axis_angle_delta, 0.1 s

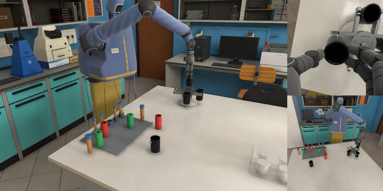R 610 369 1111, 2 -1 -100, 58 -81 2, 43, tips 0 -32 176, 15 34 178, -15 32 178. Base. Camera 1724 -1062 1666, -71 59 -38, 65 76 -2

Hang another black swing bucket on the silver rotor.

position: -0.1 -0.1 -1.3; rotation: 0.77 -0.45 0.46 0.6; gripper: 2.8; thumb: 0.0 2.4 -0.8; index: 0.0 -2.1 -0.5; middle: 0.0 -1.7 -0.4
base: 0.0 0.0 0.0
